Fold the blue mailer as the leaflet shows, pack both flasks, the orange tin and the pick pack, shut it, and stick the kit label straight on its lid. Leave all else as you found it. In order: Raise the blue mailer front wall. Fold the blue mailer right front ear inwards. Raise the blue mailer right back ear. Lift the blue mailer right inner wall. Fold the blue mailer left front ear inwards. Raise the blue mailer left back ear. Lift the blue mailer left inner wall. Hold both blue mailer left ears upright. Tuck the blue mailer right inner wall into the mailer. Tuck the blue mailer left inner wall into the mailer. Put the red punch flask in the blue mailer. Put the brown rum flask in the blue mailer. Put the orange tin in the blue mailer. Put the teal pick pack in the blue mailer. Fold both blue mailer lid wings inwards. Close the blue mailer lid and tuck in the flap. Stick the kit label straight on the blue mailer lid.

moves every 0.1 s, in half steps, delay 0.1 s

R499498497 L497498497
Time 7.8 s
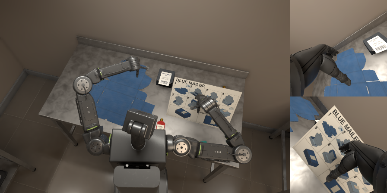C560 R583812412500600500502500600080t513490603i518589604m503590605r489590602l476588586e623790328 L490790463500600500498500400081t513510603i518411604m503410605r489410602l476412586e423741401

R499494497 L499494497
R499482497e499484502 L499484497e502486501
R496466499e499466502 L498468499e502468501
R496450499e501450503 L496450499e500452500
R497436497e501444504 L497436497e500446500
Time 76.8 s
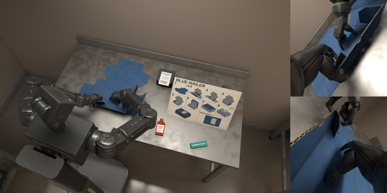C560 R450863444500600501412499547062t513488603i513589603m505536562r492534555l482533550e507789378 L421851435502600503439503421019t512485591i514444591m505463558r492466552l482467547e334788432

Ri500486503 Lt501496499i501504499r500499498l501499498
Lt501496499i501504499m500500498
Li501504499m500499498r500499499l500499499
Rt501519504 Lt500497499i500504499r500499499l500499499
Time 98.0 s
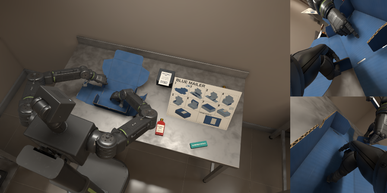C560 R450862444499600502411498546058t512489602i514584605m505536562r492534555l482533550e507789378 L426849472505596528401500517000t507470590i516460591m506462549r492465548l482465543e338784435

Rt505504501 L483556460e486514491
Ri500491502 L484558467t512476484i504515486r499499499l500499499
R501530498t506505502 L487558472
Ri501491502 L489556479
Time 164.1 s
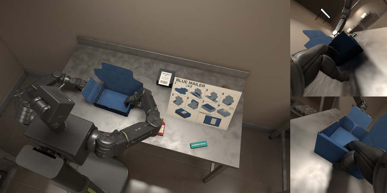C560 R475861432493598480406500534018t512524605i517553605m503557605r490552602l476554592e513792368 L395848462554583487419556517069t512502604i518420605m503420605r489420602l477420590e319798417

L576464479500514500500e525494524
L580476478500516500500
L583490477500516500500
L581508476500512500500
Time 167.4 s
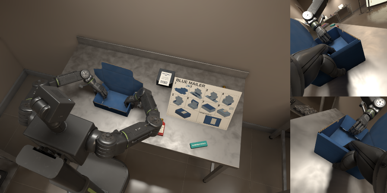C560 R475861432493598481406500534018t512524605i517553605m503557605r490552602l476554592e513792368 L421858451503596473407513534038t512481604i517432605m503429605r489429602l477431592e345795431

L498506499505500515500t501486498i500508499m500505500r500502500l500503500
L498506499505500515500t501485497i500508499m500505500r500503500l500504500
L500506500504500512500t501484496i500509498m500505499l500504500
L500506500504500512500t502484495i500509498m500505499r500503500l500504500
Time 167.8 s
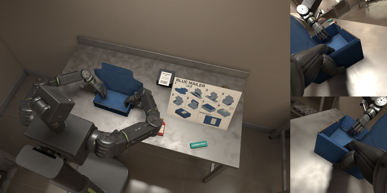C560 R475861432493598481406500534018t512524605i517553605m503557605r490552602l476554592e513792368 L420859452495597476406504534027t512475603i518437605m503435605r489432602l477435592e345794432

L497504501504500512500t502483495i500510498m500505499r500503500l500503500
L497504501503500514500t502483495i500510498
L497504501503500514500t502483494i500511498m500505499r500503500l500502500
L497504501503500514500t502483494i499513497m500506499r500503500
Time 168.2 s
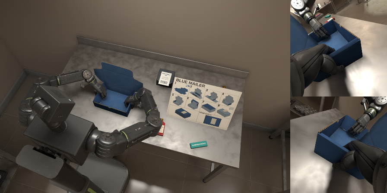C560 R475861432493598481406500534018t512524605i517553605m503557605r490552602l476554592e513792368 L419859452488597479406496534021t512471603i518439605m503437605r489435602l477438592e346792433

L497504501503500514500t503483494i499514497m500507499r500503500l500502500
L500502500504500512500t503482493i499514496r500503500
L502502501503500510500t503482492i500515496m500507498r500503500l500502500
Lt503481492i500516496m500508498r500503500l500502500
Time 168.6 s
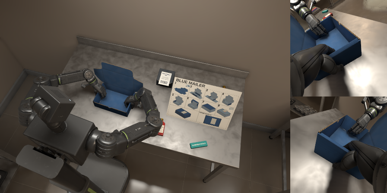C560 R475861432493598481406500534018t512524605i517553605m503557605r490552602l476554592e513792368 L418859452481596481407488534016t512468602i517441605m503439605r489438602l477440592e347791434

Lt503480491i500516495r500504500
L503502499499500502500t503479490i499517495m501508497l500502500
Lt504477489m501508497r500504499
Li499518494m500508497r500504499
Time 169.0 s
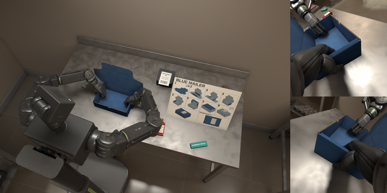C560 R475861432493598481406500534018t512524605i517553605m503557605r490552602l476554592e513792368 L418859452480596482407487534013t512468602i517443605m504441604r489441602l476442592e347791434

Lt504475488i500518494m500508498l500501500
Lt504474487i500518494l500502500
Lt505473485i500519493m500508497r501504499
L504500499498500495500t505472485i500520493m500509497l501502500
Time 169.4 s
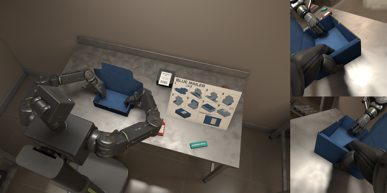C560 R475861432493598481406500534018t512524605i517553605m503557605r490552602l476554592e513792368 L418859452480596482407487534012t512467602i517444605m503442604r489442602l476444592e347791434

L506500500494500483500t505471484i500520492m500510497l501503500e491504497
L506500500492500480500
L504502499494500487500
L503502499498498499500t505469482i499518493m501507497
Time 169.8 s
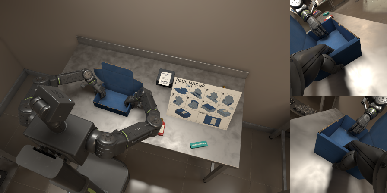C560 R475861432493598480406500534018t512524605i517553605m503557604r490552602l476554592e513792368 L418859452487597479406495535011t513469603i518446604m503445604r490444601l477446592e346791434

L502502501501498509500
L502502501504498512500l500499500
L504502499504500512500
L504502499503500510500t504471484r500502500l500501500
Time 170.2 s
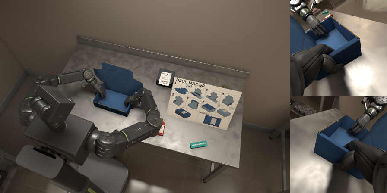C560 R475861432493598481406500534018t512524605i517553605m503557605r490552602l476554592e513792368 L418859452482597481407489534009t513467602i518446605m504445604r490444601l477445592e347790435

hold
hold
hold
L504506499497500497500
L506510500496500494500
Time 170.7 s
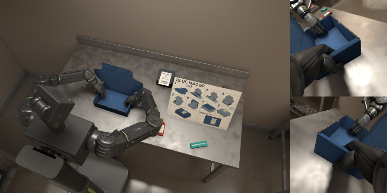C560 R475861432493598480406500534018t512524605i517553605m503557604r490552602l476554592e513792368 L418859452480596482407487534008t513466602i518446605m504445604r490444601l477446592e347790435

L507510498499500502500
L509508499504500512500r500503499l501500500
L509508499503500514500
hold
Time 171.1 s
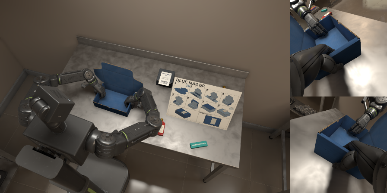C560 R475861432493598480406500534018t512524605i517553605m503557604r490552602l476554592e513792368 L418859452478596483407485534007t513466602i518447604m504446604r490446601l477446592e348790435

Lm500505498l499500500
hold
hold
L504508499496500492500
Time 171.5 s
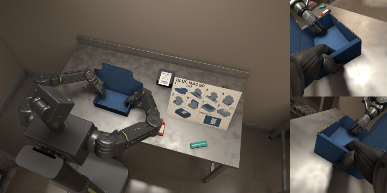C560 R475861432493598480406500534018t512524605i517553605m503557604r490552602l476554592e513792368 L418859452476596483408483534007t513467603i518448604m504446604r490446601l477446592e349790435

L504508499493500485500
L502510501489500477500m500504498
L502512501488498474500
L502518501490498481500
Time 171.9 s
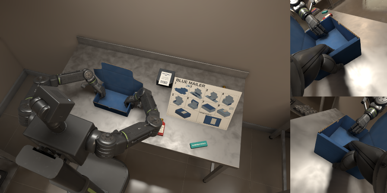C560 R475861432493598480406500534018t512524605i517553605m503557605r490552602l476554592e513792368 L418859452486597480407494535007t513467603i518448604m504447603r490447601l477446592e346792434

L504524499493498489500m500503499
L503532499t504469481i499514494m500504499r500502500
L503538499
L503540499m500503499
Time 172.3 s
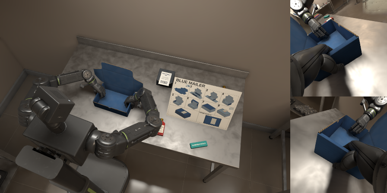C560 R475861432493598480406500534018t511524605i517553605m503557605r490552602l476554592e512792369 L418860453490598481407498536006t514468603i518450604m504449603r490448601l476446592e346793433

R502534490 Lr500502500
hold
hold
Rr499500500 Lr500502500
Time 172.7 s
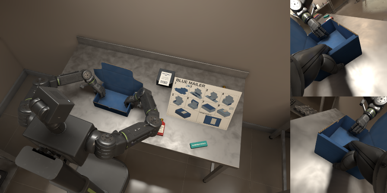C560 R475861432493598480406500534018t511524605i517553605m503558605r490552602l475554592e512792369 L418860453491598482407498537005t515468603i518452603m504450602r490450601l476446592e346793433

Lt501474487i499507497m500499500r500501500l501499500
Lt500481492i499503499m500496501r500499501
Lt499488496i499499500m500495502r499497501
Lt498491498i500497501m500495502
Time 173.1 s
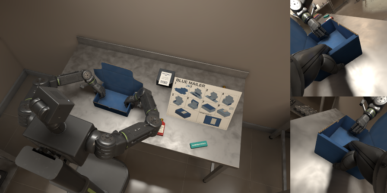C560 R475861432493598480406500534018t511524605i517553605m503558605r489552602l475554592e512792369 L419860453491598483407498536008t516470603i518451603m504447603r490450601l476445592e346793433

L499536497t498493498i500496501m500496501
L499536497t498494498i500497501
Lt498494498i500497500m500498500
L496536499t498495499i500497501
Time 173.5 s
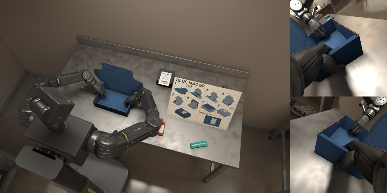C560 R475861432493598480406500534018t511524605i517553605m503558605r489552602l475554592e512792369 L419861453493598483406499535015t515473604i518447604m504443604r489448602l476445592e346793433

Lt498495499r500499500
Lt498495499m500499501
Lt498495499
R504504506500500500500 L502504505500500500500t498495499
hold
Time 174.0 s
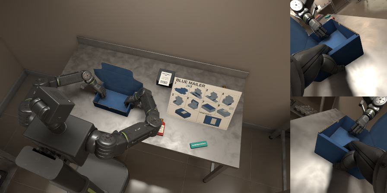C560 R475861432493598480406500533018t511525605i517553605m503558605r489552602l475554592e512792369 L419861453494599484406500535018t515473605i518445605m504441605r489447602l476445592e345793432

hold
R500506500
hold
L499510497492500504500t499496499
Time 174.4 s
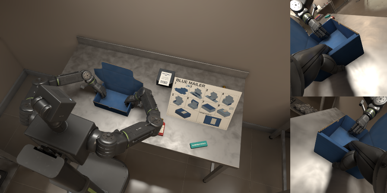C560 R475861433494598481406500533018t513525605i517553605m503558605r489552602l477554592e513792368 L420860454494599485406500535018t514474605i518445605m504441605r489446602l477445592e344793432

L495522492485498505500i500499500
Ri500501500 L490534488480498508500
L488536487481498506500
R499500502500500500500 L499500502500500500500
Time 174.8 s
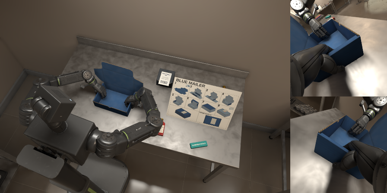C560 R475861433493598481406500533018t512525605i517554605m503558605r489552602l477554592e513792369 L420860453493598480406500535019t512475605i518444605m504441605r489446602l476445592e346794432

hold
L501502503
hold
hold
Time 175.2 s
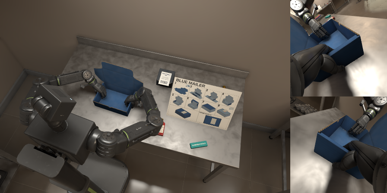C560 R475861433494598481406500533018t513525605i517554605m503558605r489552602l477554592e513792368 L420860454493598483406500535019t513474605i518444605m504441605r489446602l477445592e344793432

hold
L493520491492500504500
L488534487488498504500
R499502497 L486536486488498504500
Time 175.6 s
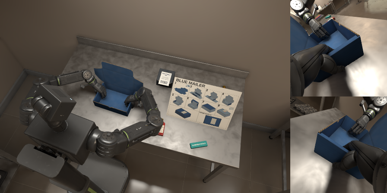C560 R475860433494598481406500533018t512525605i517554605m503558605r489552602l477554592e513792368 L420861453493598481406500535020t512475605i518444605m504441605r489446602l476445592e345794432

L488536487
hold
Rt501504499
hold
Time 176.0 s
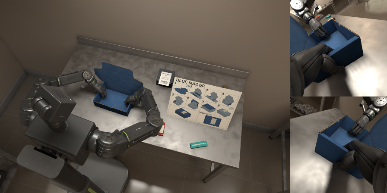C560 R475861433494598481406500533018t512526605i517554605m503558605r489552602l477554592e513792368 L420861453493598481406500535020t511475605i518444605m504441605r489446602l475446592e345794432

hold
L487524489
L487514489t502486496i500505499m500502499
L487508489t504474489i500511496m500506498r501503499l502500500
L489504490490498505500t506463480i499517493m500509496r501505499l502501500
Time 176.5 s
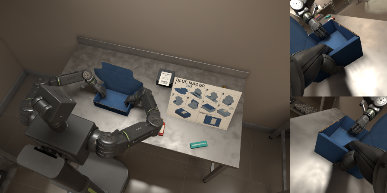C560 R476861433494598481406500533018t512526605i517554605m503558605r489552602l477554592e513792368 L420860453492598480406500535017t511474605i518446605m504443605r489446602l475446592e345794432

L493502491494498511500t507463479i499516493
L496502494498498518500i499517493m500506498l501502499
L500502494502498524500t507465480r500506498
L502502494503498527500t507466480i500517494m500505499l501502500
